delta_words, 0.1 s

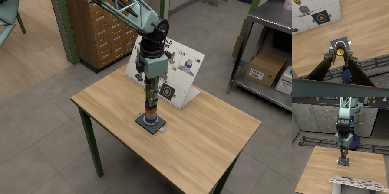R 26 729 750, 0 100 0, 39 0 -92, 29. Camera 897, 0 69 72, 100 0 0

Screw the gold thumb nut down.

R right 0 cw 18 close 28
